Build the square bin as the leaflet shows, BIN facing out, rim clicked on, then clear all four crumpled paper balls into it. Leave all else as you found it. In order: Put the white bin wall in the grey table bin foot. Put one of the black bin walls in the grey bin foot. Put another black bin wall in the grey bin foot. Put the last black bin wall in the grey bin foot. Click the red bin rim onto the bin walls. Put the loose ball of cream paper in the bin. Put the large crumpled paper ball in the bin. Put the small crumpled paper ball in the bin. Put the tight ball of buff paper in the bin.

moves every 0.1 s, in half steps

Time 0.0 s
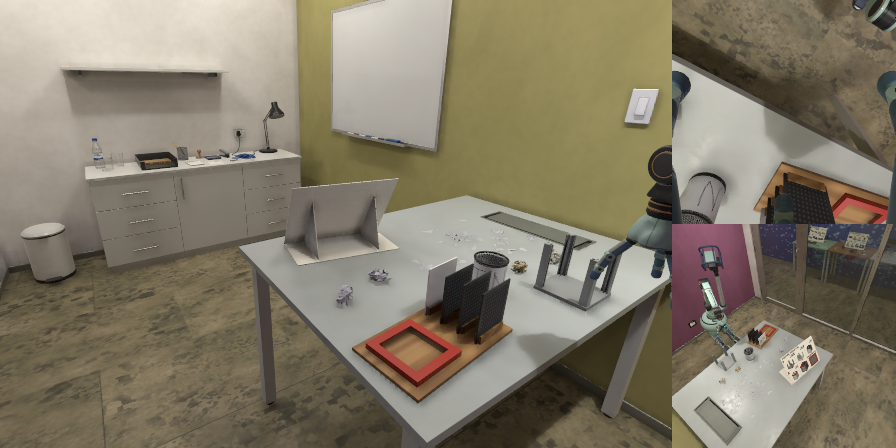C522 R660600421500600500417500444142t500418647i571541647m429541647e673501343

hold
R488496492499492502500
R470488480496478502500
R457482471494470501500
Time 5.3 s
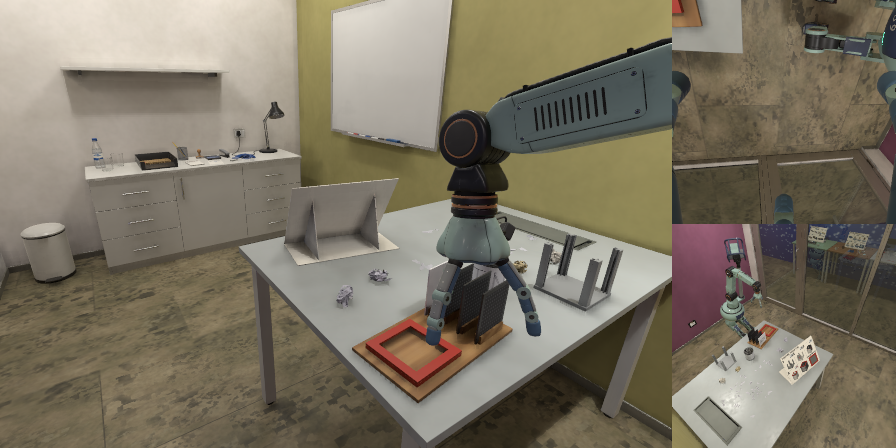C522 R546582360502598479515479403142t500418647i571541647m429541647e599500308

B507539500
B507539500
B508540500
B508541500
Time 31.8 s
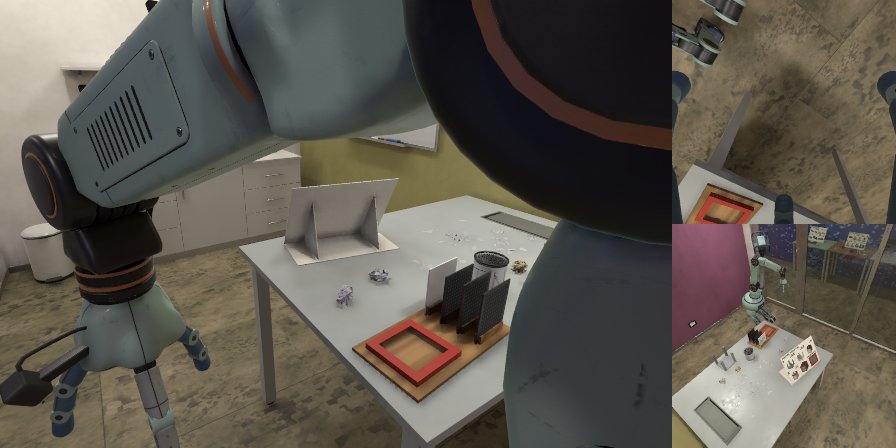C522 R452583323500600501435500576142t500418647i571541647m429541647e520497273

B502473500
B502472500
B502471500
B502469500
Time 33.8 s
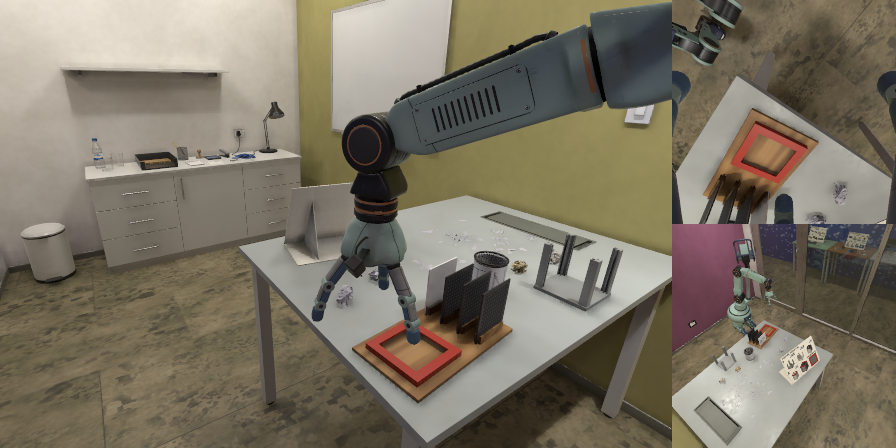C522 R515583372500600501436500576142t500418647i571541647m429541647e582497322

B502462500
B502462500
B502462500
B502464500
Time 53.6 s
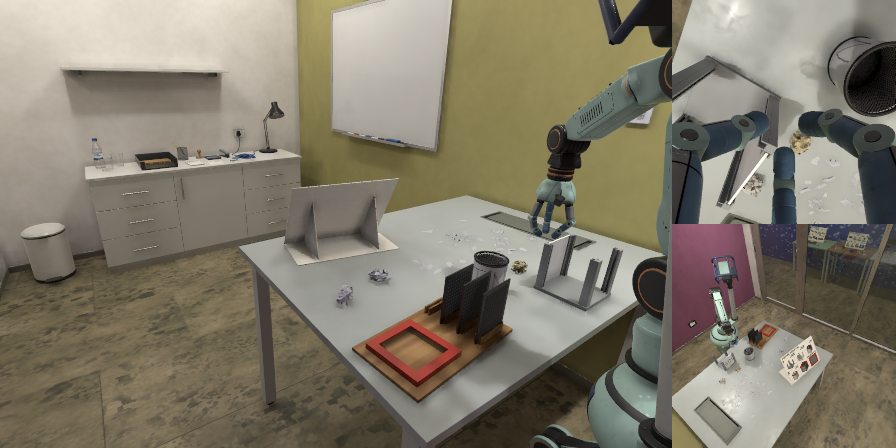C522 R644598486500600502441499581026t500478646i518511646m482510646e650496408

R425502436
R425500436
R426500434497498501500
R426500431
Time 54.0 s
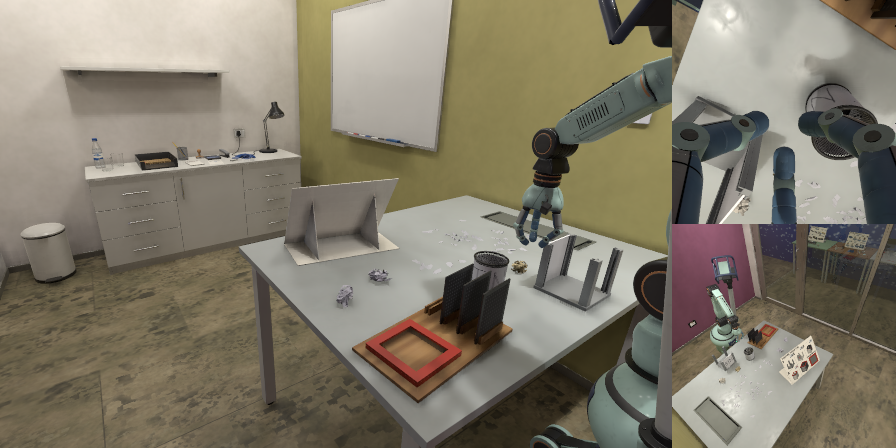C522 R627599472500600501440499580026t500478646i518511646m482510646e654494399

R426502431499498502500
R428502435499496502500
R426500434
R426498434
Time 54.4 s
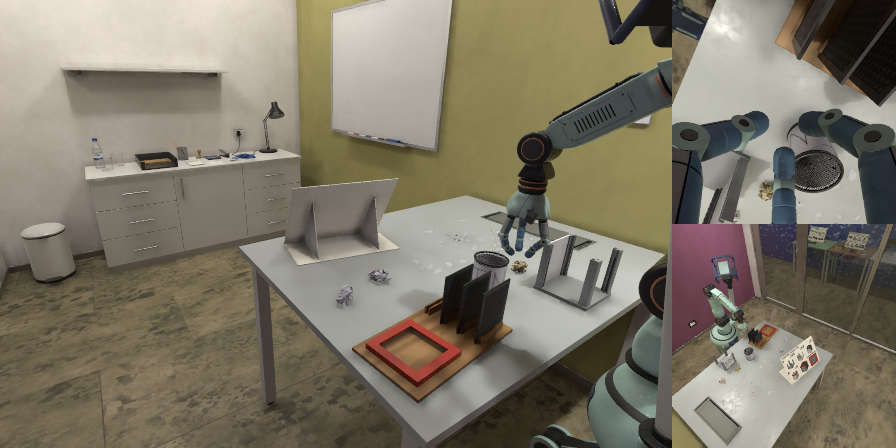C522 R611599457501600502438499578026t500478646i518511646m482510646e661494398

R426500434498498503500
R430504436
R443518448497498501500
R459536463
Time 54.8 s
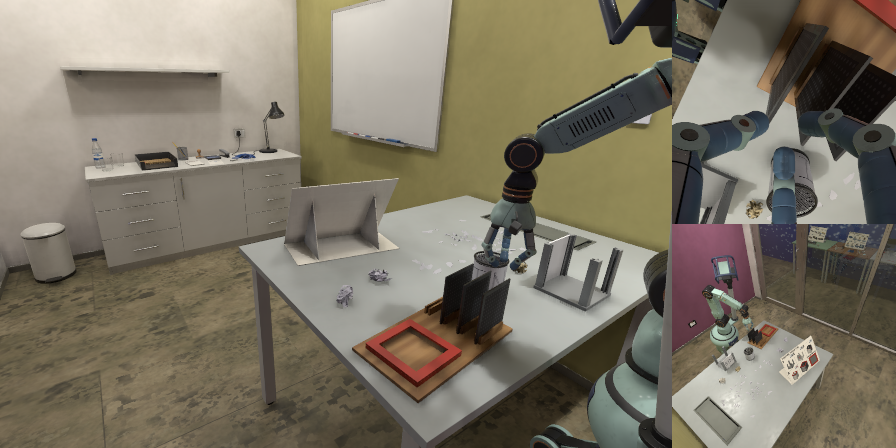C522 R597600443501600501437499578026t500478646i518511646m482510646e662495404

R476552482
R490558493
R498552499
R500540500
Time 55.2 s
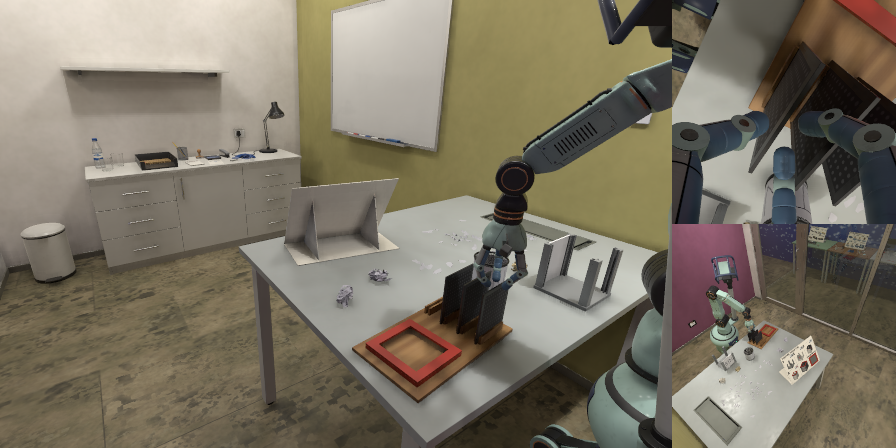C522 R594612441501600500437500578026t500478646i518511646m482510646e654495409

R500528500
R500518500
hold
R502502501
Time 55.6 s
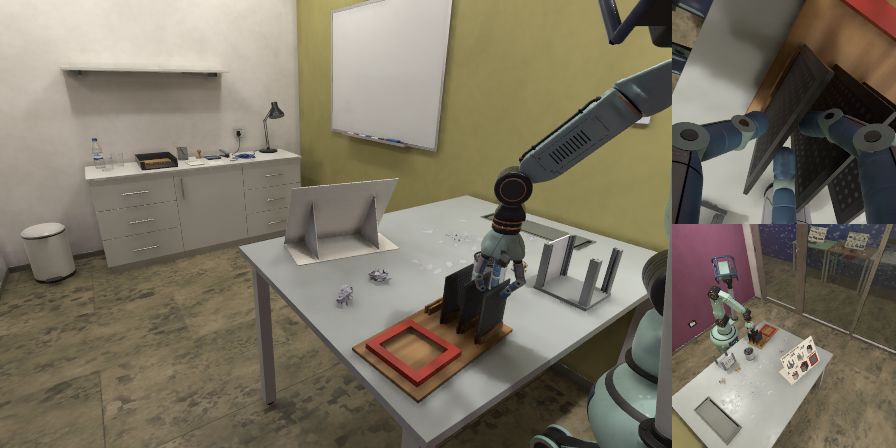C522 R594616441500600500437500578026t500478646i518511646m482510646e651496411

hold
R500500500
Rt500504500i496497500m504498500
hold
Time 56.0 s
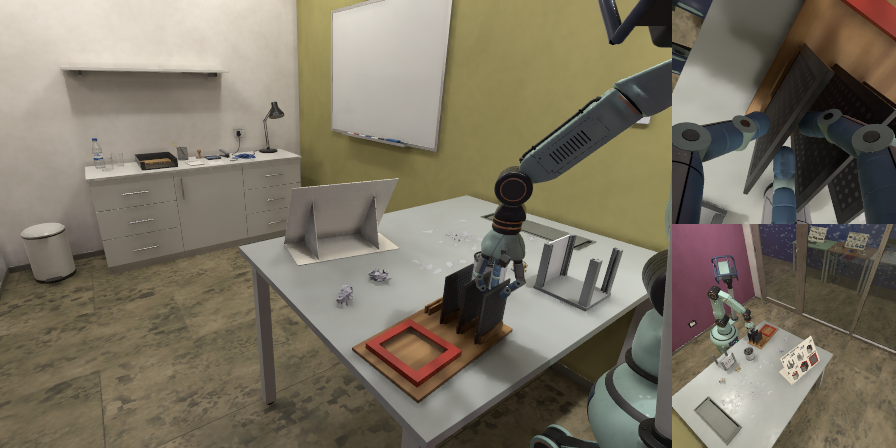C522 R594616441500600500437500578023t500480646i517510646m484510647e651496411

Rt500504500m504497500
Rt500504500i496498500m504497500
Rt500504500i496498500m504497500
Rt500504500i496498500m504498500
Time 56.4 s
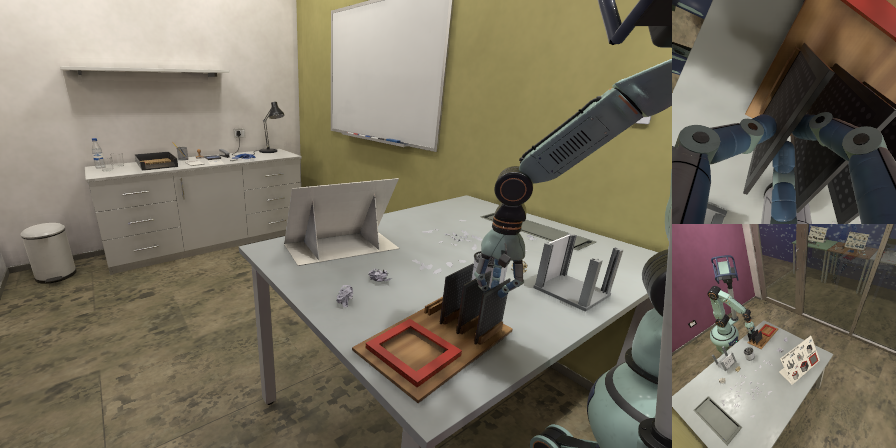C522 R594616441500600500437500578012t500485646i512507647m488507647e651496411

Rt500504501i496497500m505498500
Rt500504501i496497500m505498500
Rt500505500i496497500m505497500
Rt500500499i499500500m505496500
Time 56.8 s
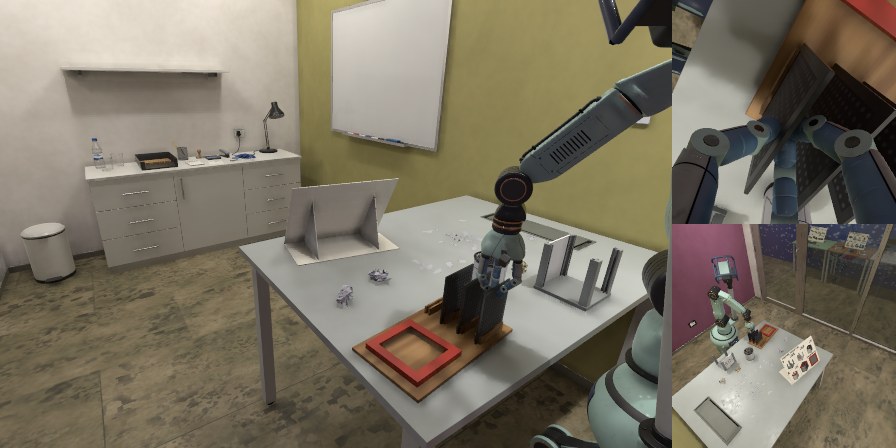C522 R594616441500600500437500578005t500488648i509505647m493505648e651496411

Rt500508496i492495495m508494495
Rt500520488i477486482m522486482
Rt500531479i467480468m532480466
Rt500532477i465480465m534479463
Ri466480465
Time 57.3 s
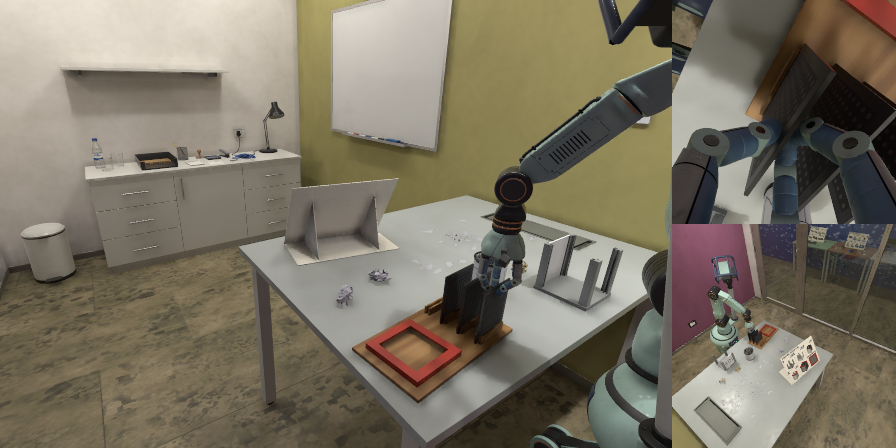C522 R594616441500600500437500578000t500491646i505504645m496504646e651496411

hold
hold
R500492500
R500482500
R500472500
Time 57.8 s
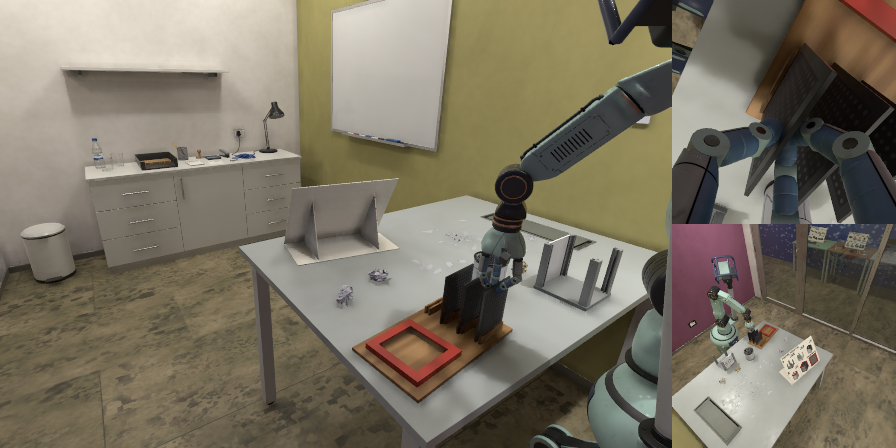C522 R594614441500600500437500578000t500491646i505504645m496504646e653495410

R501460503
R501444503
R500432500
R500418500
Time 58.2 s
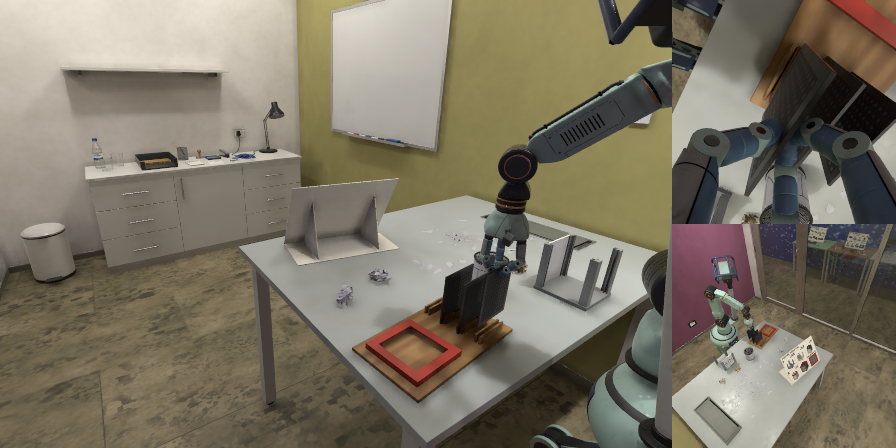C522 R594603441500600501437500578000t500491646i505504645m496504646e660495406

R500406500
R502398501
R503402502500498500500
R514416512500492500500
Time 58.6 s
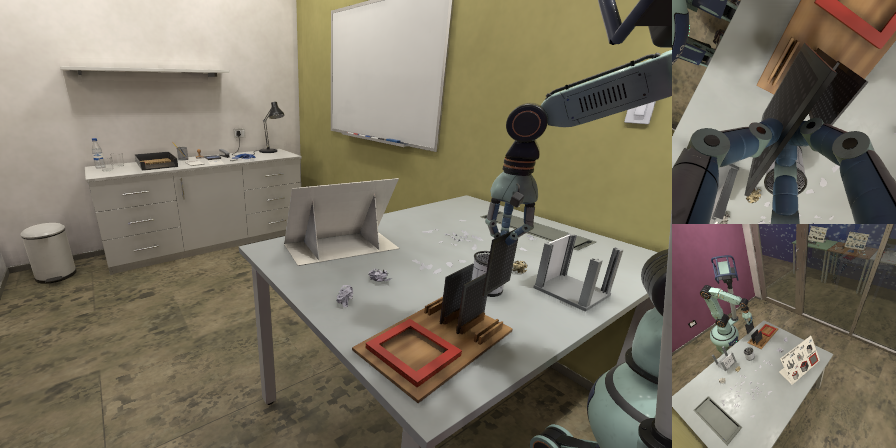C522 R594581441500600501436499577000t500491646i505504645m496504646e669495401

R530438520498486499500
R553470533498478499500
R573492546500468500500i467480466
R583500553501464498500
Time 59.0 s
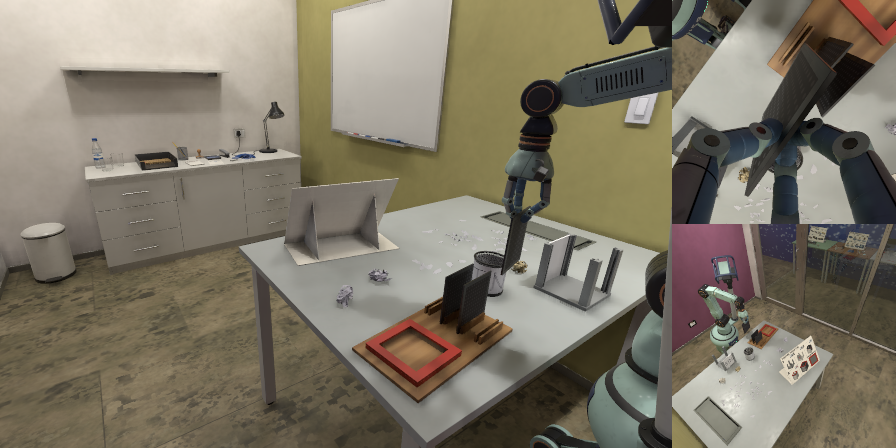C522 R605573448499600500424499565000t500491646i505504645m496504646e671495393

R586500555501464498500
R584502554501464498500
R583502555501462498500
R585500557502464497500
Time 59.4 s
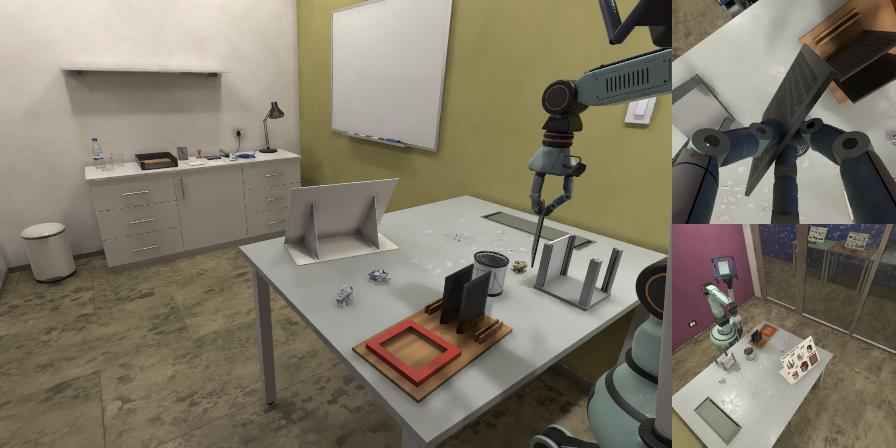C522 R624573460498600499409499542000t500491646i505504645m496504646e663495384

R587500558502464497500
R570502547501470498500
R537502524501484498500
hold
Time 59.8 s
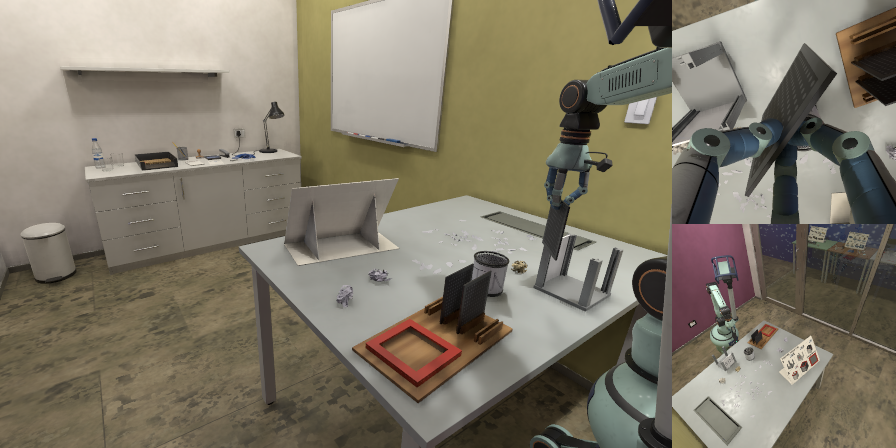C522 R638572469498600499403498522000t500491646i505504645m496504646e654495385

hold
hold
R501500503501500498500
hold
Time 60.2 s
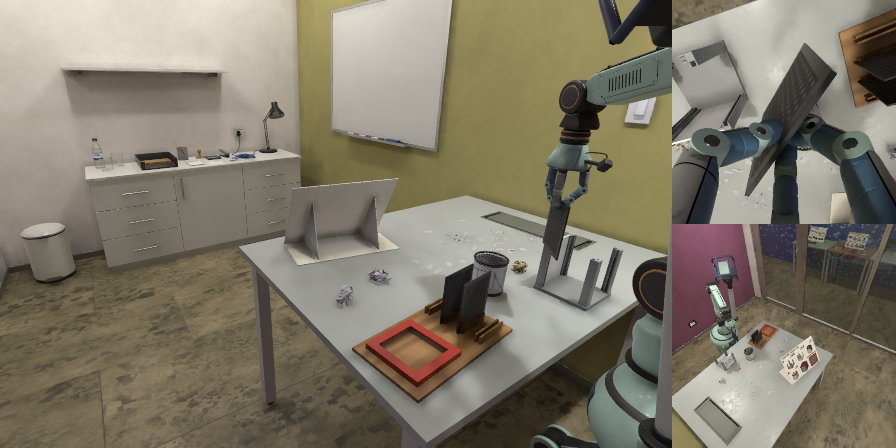C522 R638573469499600500402499522000t500491646i505504645m496504646e655495385

hold
R496500509500498500500
R492500519500496500500
R487502530500494500500
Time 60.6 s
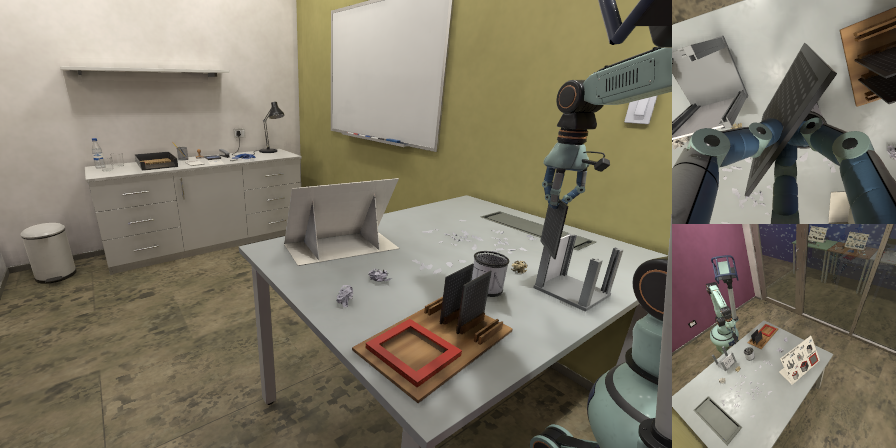C522 R637573471500600500402500520000t500491646i505504645m496504646e654495387

R487502537501492498500
R498502547501486498500
R512502551500482500500
R537502549500476500500
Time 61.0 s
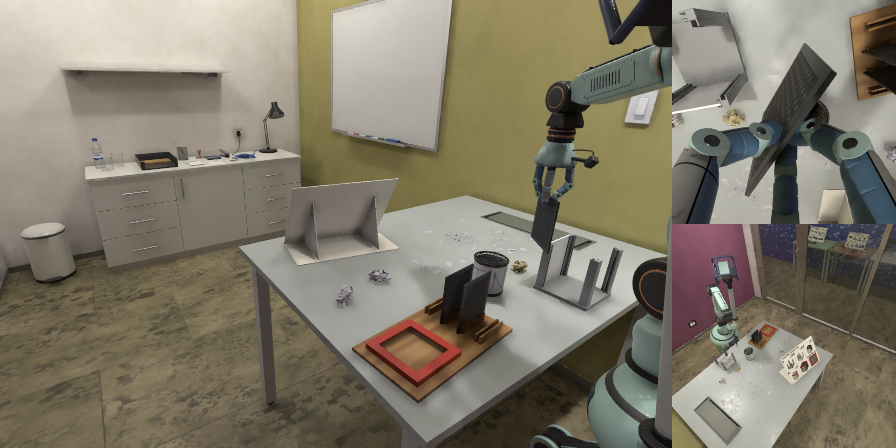C522 R637573481500600500401500511000t500491646i505504645m496504646e652495397

R562500544500470500500
R570498542502468501500
R574500544503468499500
R578502542501468498500
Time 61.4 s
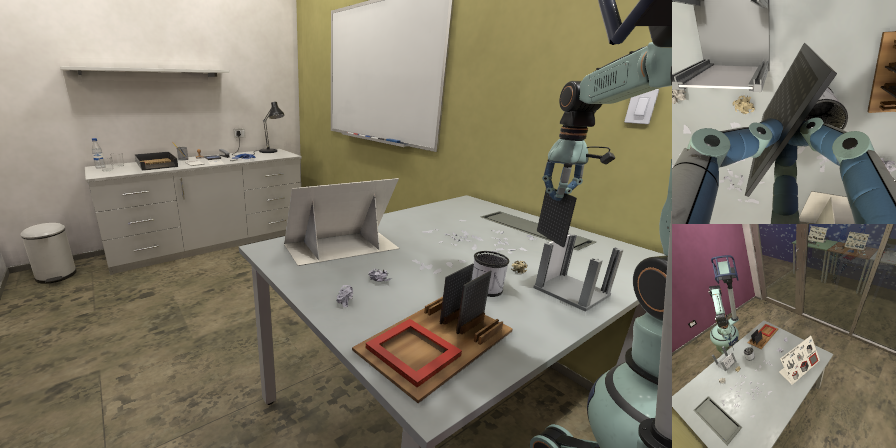C522 R651573491499600501401499487000t500491646i505504645m496504646e649495405

R578500538501470498500
R580500532501472498500
R583502524501472498500
R587502522501474498500
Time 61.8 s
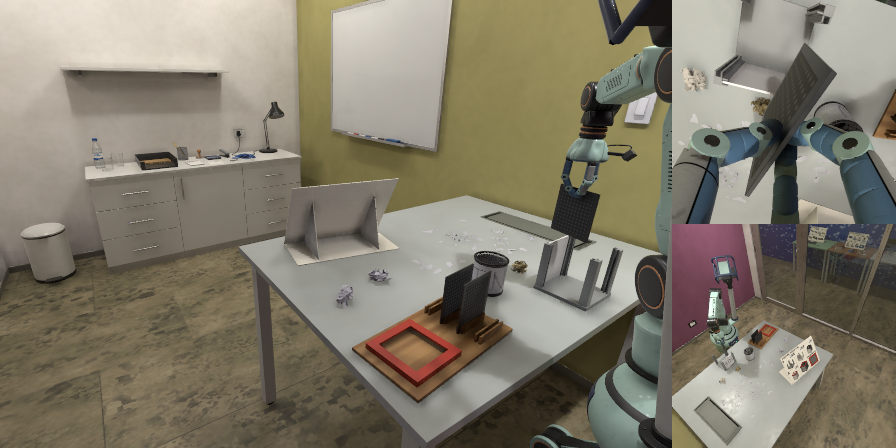C522 R669573498499600500406499465000t500491646i505504645m496504646e650496414

R588502520501474498500
R580504517499476497500
R571506516499480497500
R554508512501484498500
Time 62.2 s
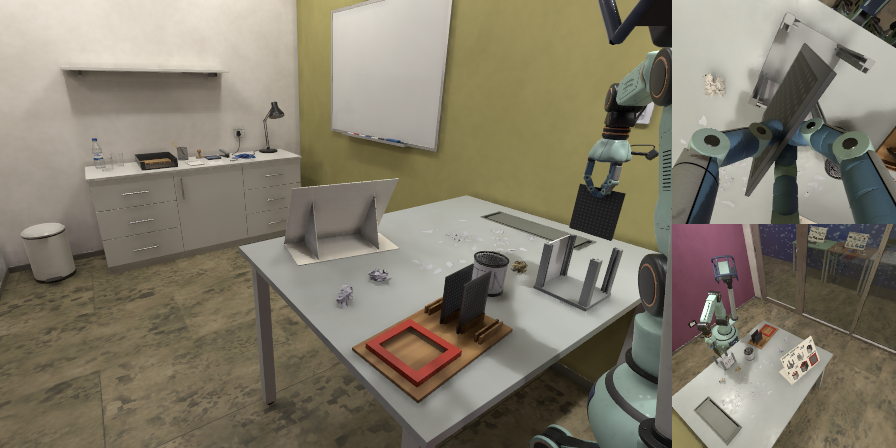C522 R687574502499600500414499449000t500491646i505504645m496504646e654498423

R538512508501488498500
R520516506
R507518504
R499512502
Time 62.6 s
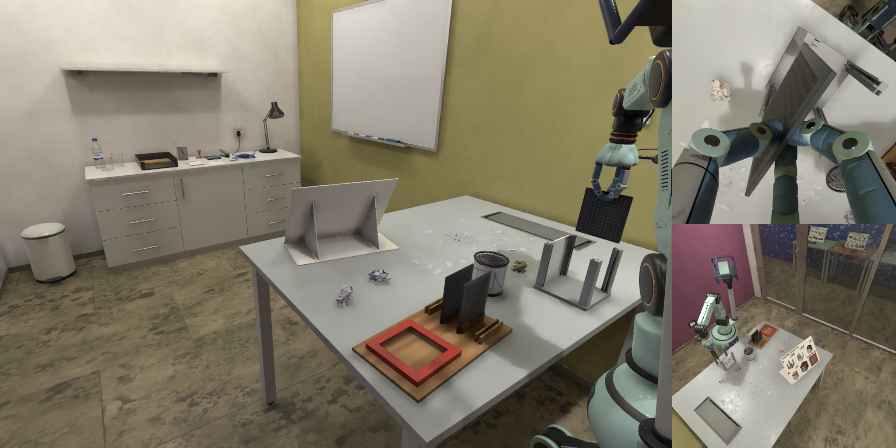C522 R692578504500600500417500444000t500491646i505504645m496504646e656499426

hold
hold
hold
R500502500
R498506499499502502500
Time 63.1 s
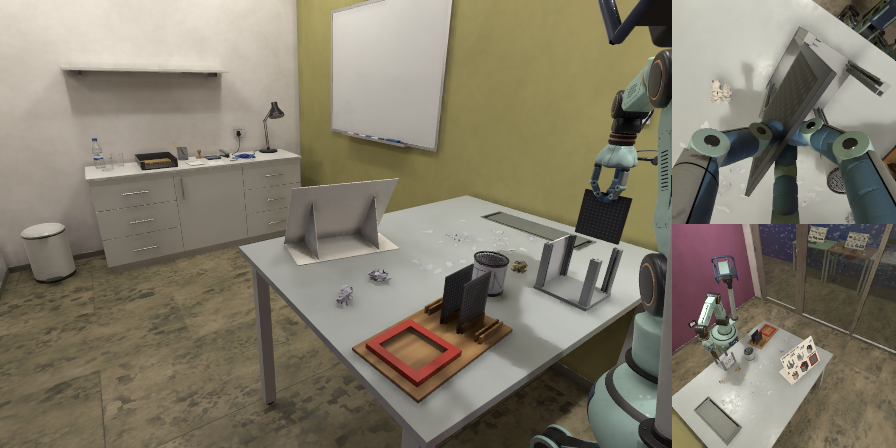C522 R692578504500600500417500444000t500491646i505504645m496504646e656499426

R497506498
R498506499
hold
R500506500
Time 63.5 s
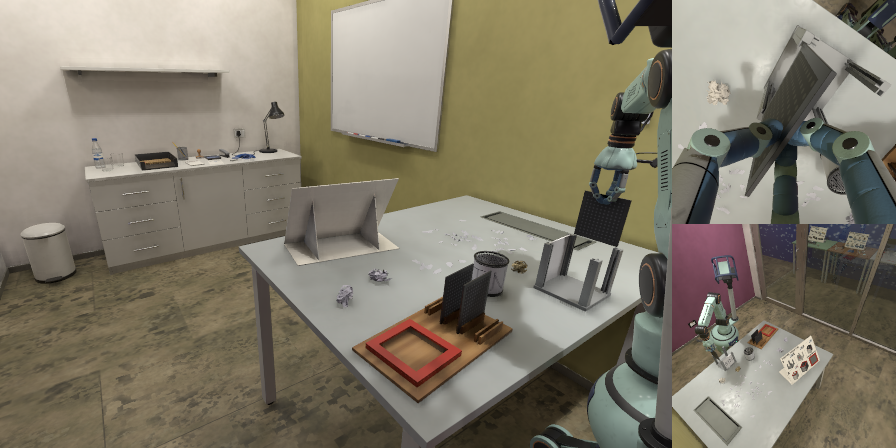C522 R691580503499600500416499445000t500491646i505504645m496504646e656499426

R500508500
R500508500
R500508500
R500510500
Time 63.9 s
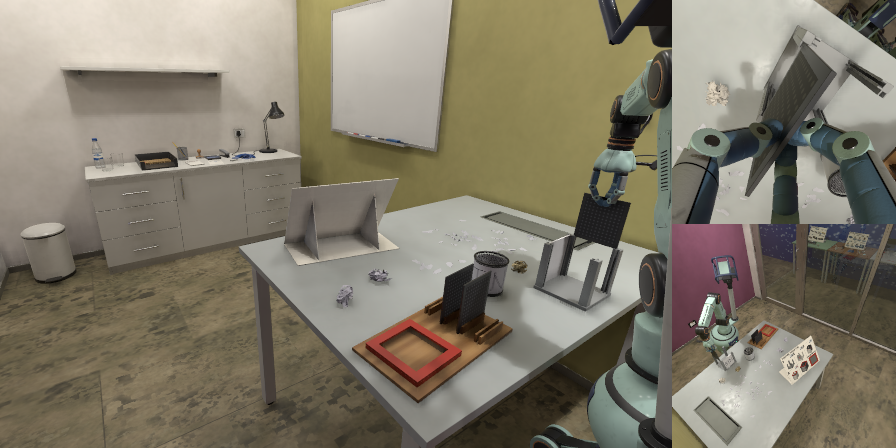C522 R692582503499600500416499445000t500491646i505504645m496504646e656499427

R500510500
R500510500
R499506497
hold
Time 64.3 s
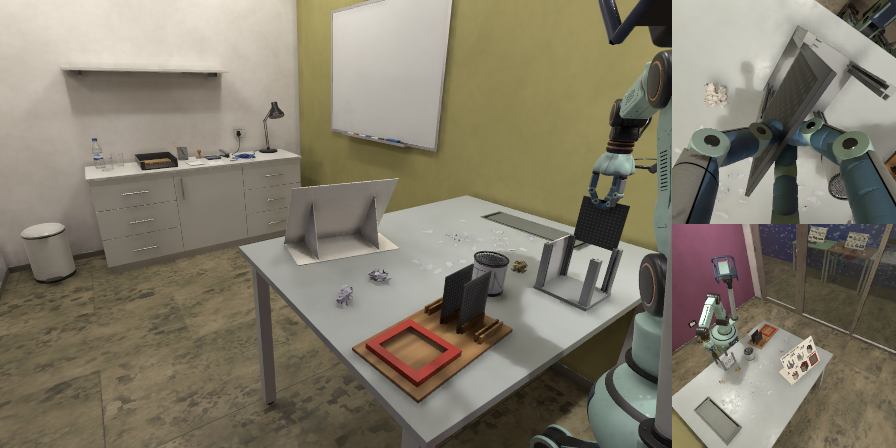C522 R691584503499600500416499445000t500491646i505504645m496504646e656499427

R500500500
hold
hold
R500504500
R500510500
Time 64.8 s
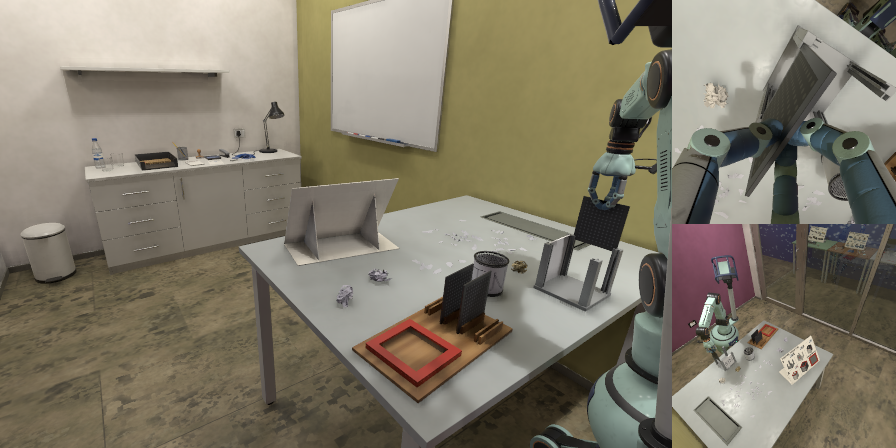C522 R691584503499600500416499445000t500491646i505504645m496504646e656499427

R500516500
R502518501
R502520501
R500522500
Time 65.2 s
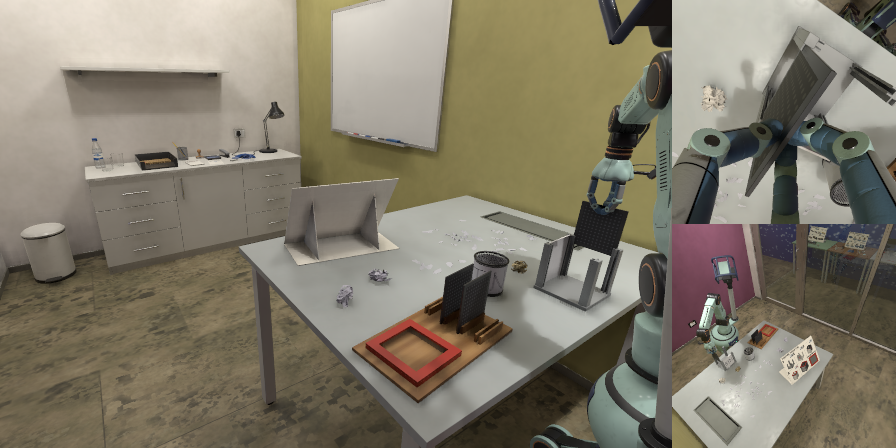C522 R692588503499600500416499445000t500491646i505504645m496504646e657500428

R499526502
R499530502
R500534500
R501538498
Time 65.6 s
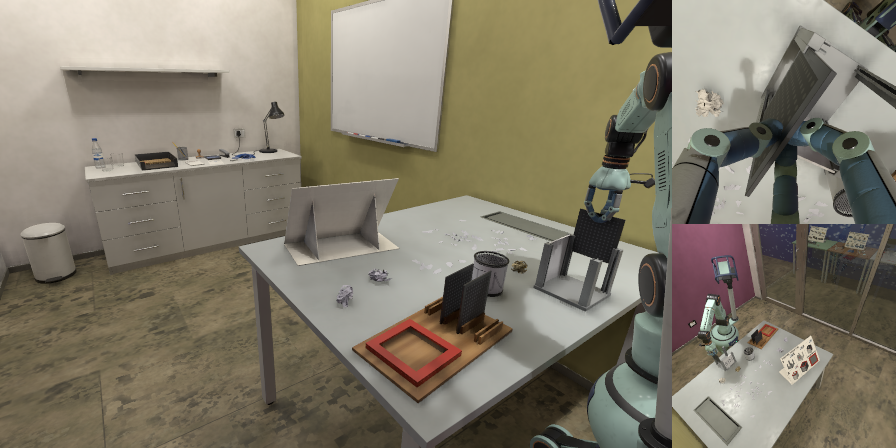C522 R692595503499600500416499445000t500491646i505504645m496504646e657501431

R500540500
R499540502
R497540501
R498540499
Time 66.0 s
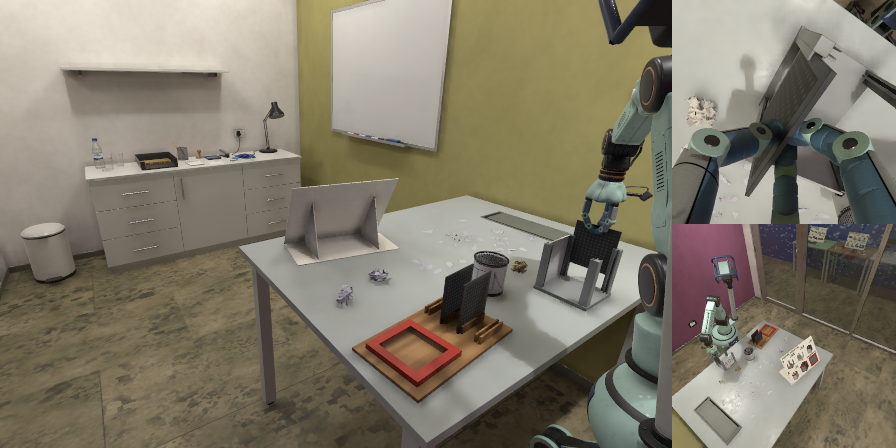C522 R691604504499600500416499445000t500491646i505504645m496504646e658502434

R500536500
R501534498
R501528498
R500524500
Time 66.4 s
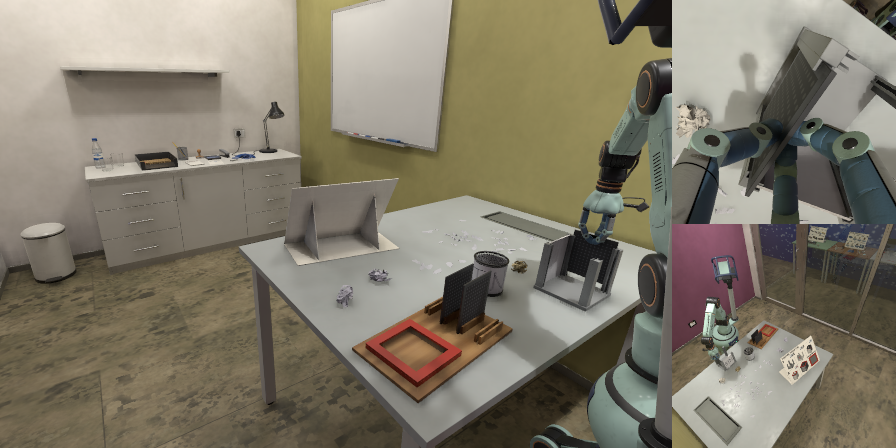C522 R691611503499600500416499445000t500491646i505504645m496504646e660503437

R500518500
R500512500
R502510501
R502508501
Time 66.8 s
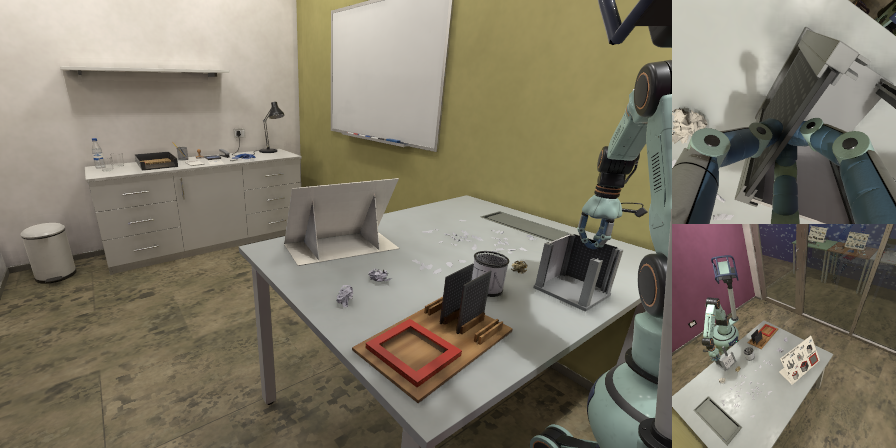C522 R692615503499600500416499445000t500491646i505504645m496504646e660504439

R500504500
R500502500
R500502500
hold
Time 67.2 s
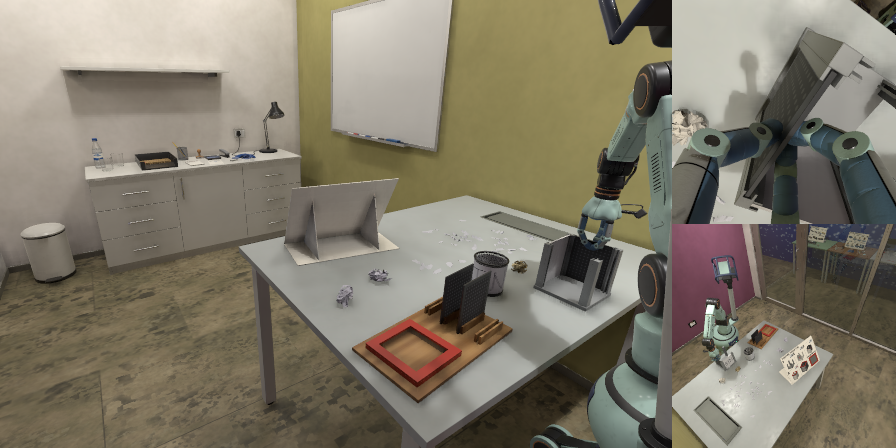C522 R692616503499600500416499445000t500490646i506504645m496504646e660504439

hold
Rt500516491i481488486m519488485
Rt500501500i499500500m501500500
Rt500498500i502501500m498501500
Rt500496500i503502500m497502500
Rt500490499i508504499m490505499
Rt500488500i509504501m488505500
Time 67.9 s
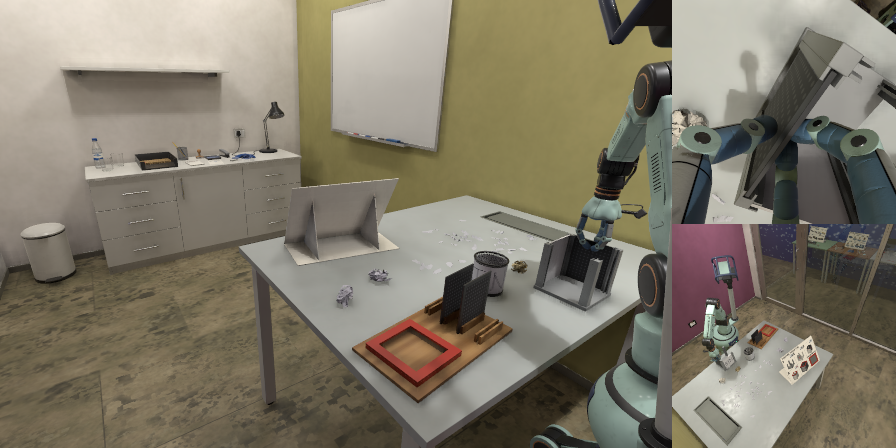C522 R692616503499600500416499445013t500483646i511508645m490508646e660504439

Rt500493500i509504501m489504500
Rm494502500
Rm498500500
hold
hold
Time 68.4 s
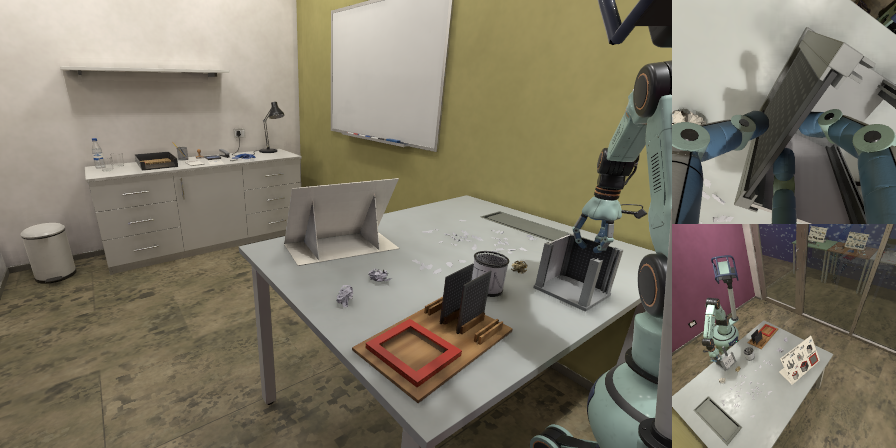C522 R692616503499600500416499445027t500478646i518511646m482511646e660504439

R500492500
R501480498
R501466498
R501456498
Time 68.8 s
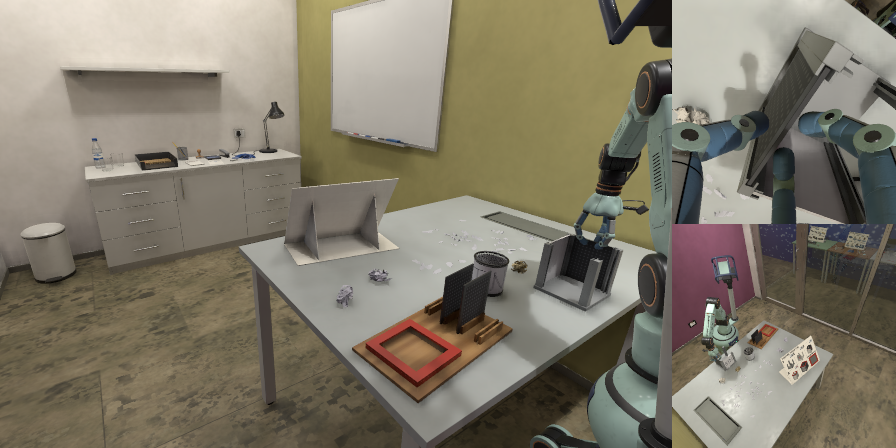C522 R692611503499600500416499445027t500478646i518511646m482510646e660503437

R498448496
R490444493500502500500
R468454486500512500500
R445470475500522500500
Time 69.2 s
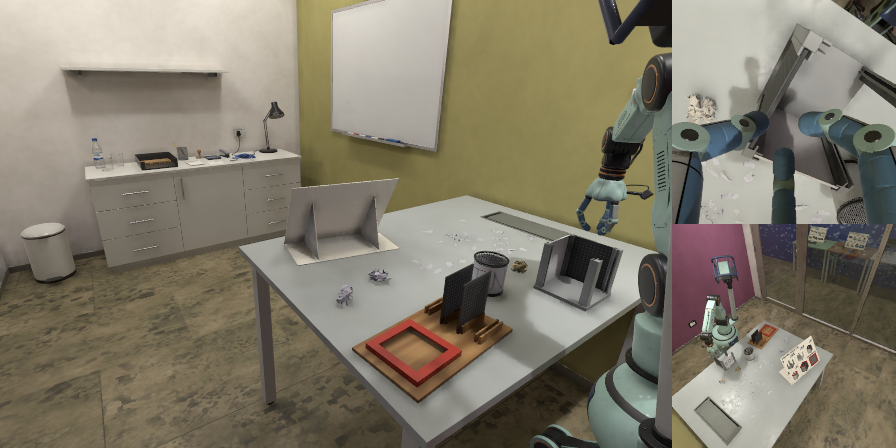C522 R689600502499600500414500448027t500478646i518511646m482510646e656500430

R427486466500530500500
R418496457499534502500
R419500456499532502500
R416502456499532502500
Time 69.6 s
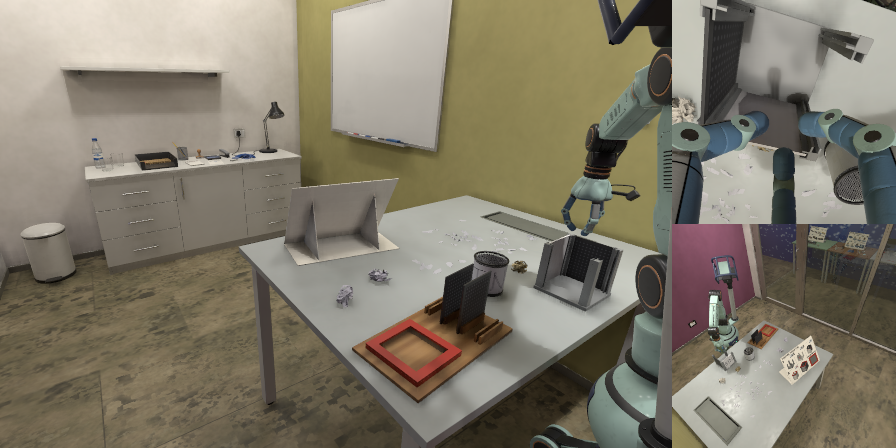C522 R672598493500600501405500470027t500478646i518511646m482510646e650497418

R415502458499534502500
R415502458499534502500
R415502455499534502500
R415500455499534502500
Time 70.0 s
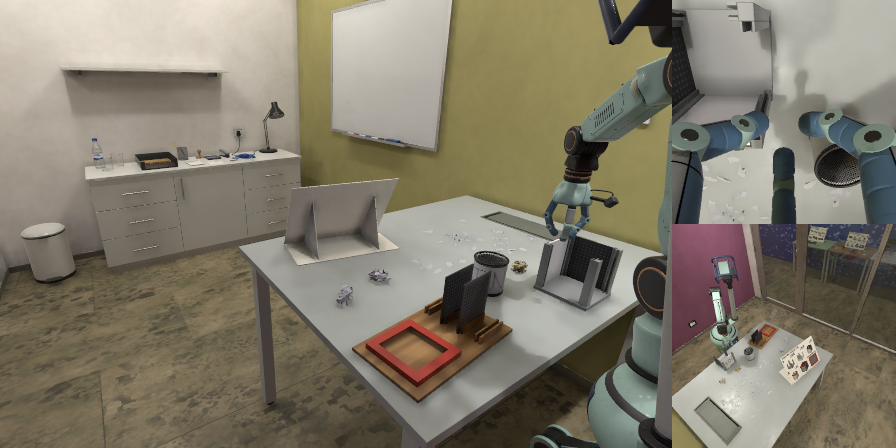C522 R653599483500600501400500496027t500478646i518511646m482510646e649495406

R413502457499534502500
R412504458499534502500
R412504458499534502500
R415500458501534503500
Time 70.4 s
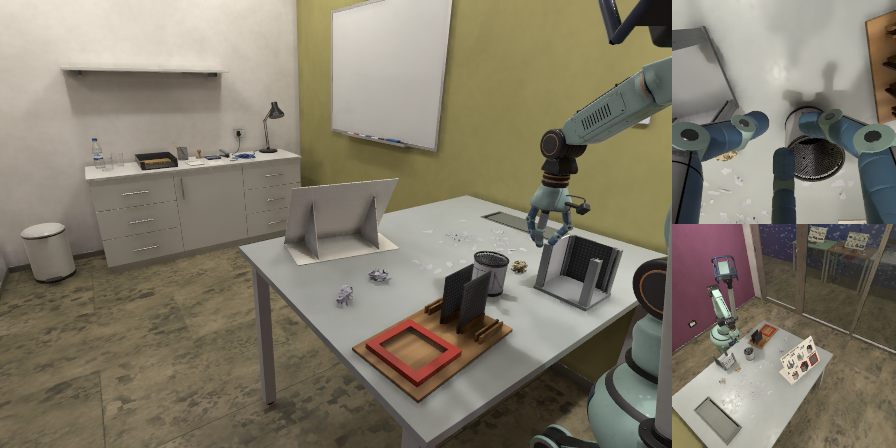C522 R634599474501600501402501522027t500478646i518511646m482510646e653495400

R418500457501534503500
R420500458498532503500
R416502461498534503500
R416502461499534502500
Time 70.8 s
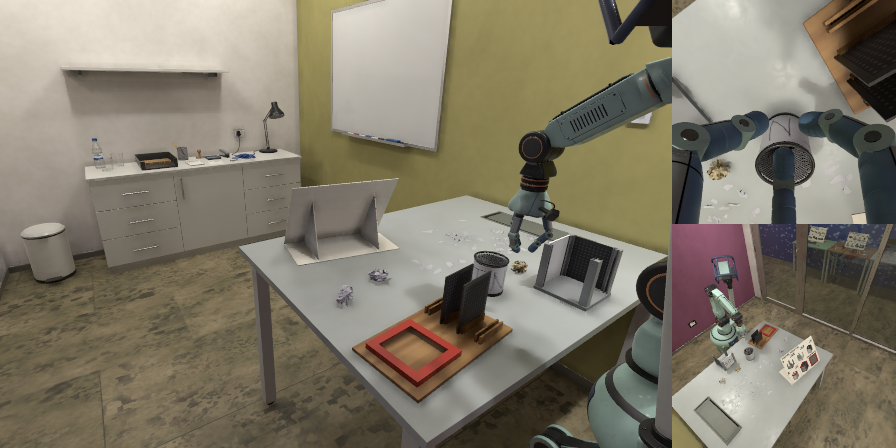C522 R616599465501600501411500546027t500478646i518511646m482510646e657494400

R413500457499534502500
R415498455499534502500
R415498458499534502500
R417504462498532503500
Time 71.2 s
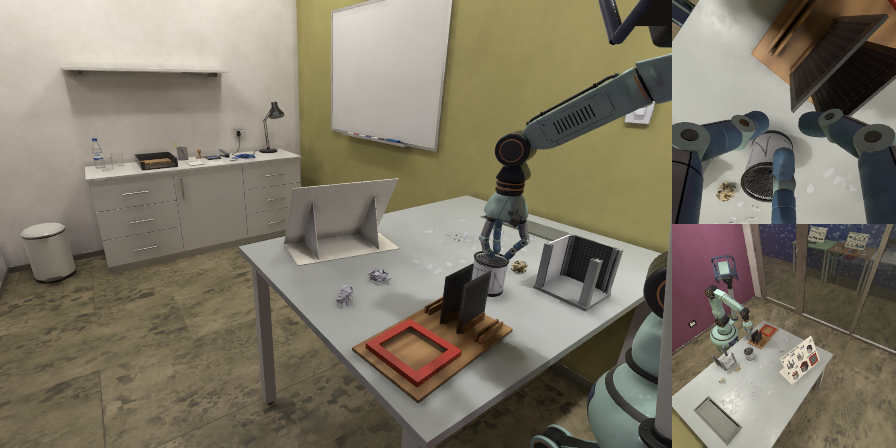C522 R597599455502600501426500568027t500478646i518511646m482510646e656495406

R432520469498524503500
R454538479499516502500
R475552491
R491558496499502502500
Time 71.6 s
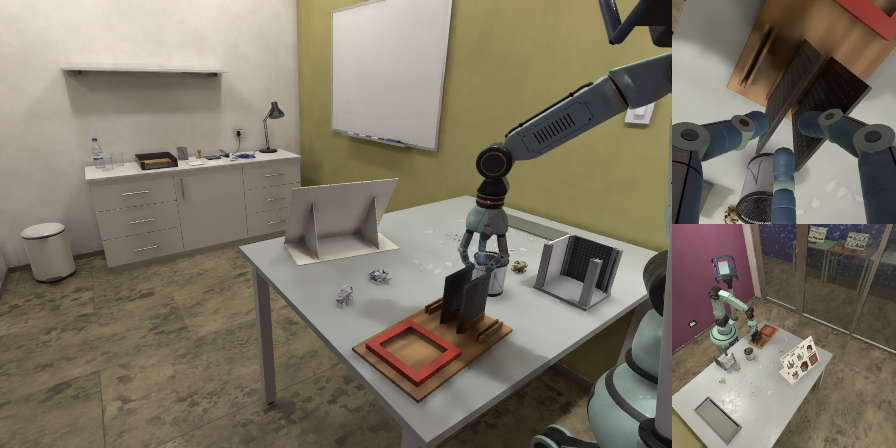C522 R587607450501600501436500577027t500478646i518511646m482510646e648496412

R499552502
R501540503
R500528500
R500516500
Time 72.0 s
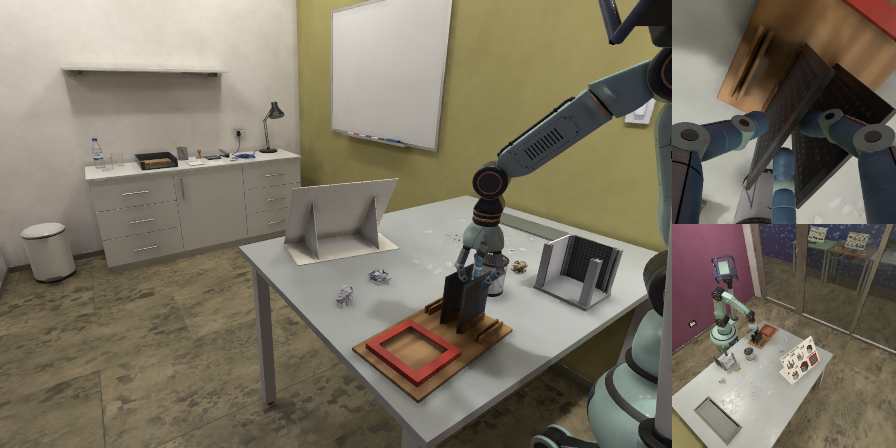C522 R586616450501600500436500577027t500478646i518511646m482510646e643498416

R500508500
hold
hold
hold
Rt500504500i497497500m503498500
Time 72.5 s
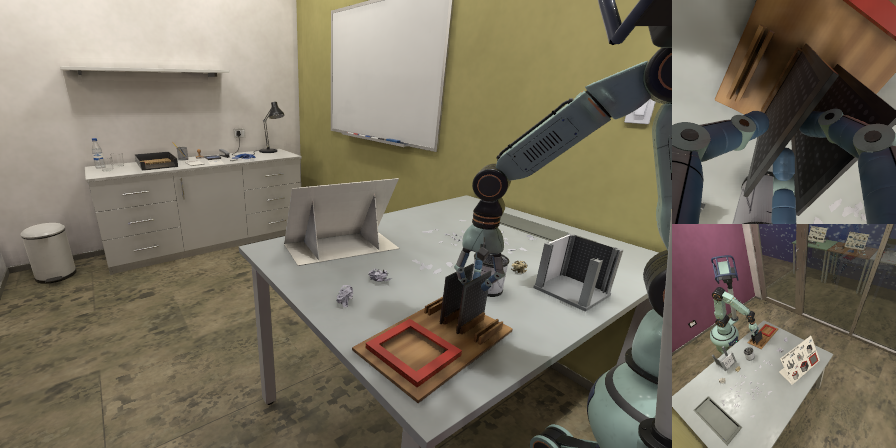C522 R586617450501600500436500577027t500478646i518511646m482510646e643498416

hold
Rt500504500i497498500m503498500
Rt500504500i496498500m503498500
Rt500504500i496498500m503498500
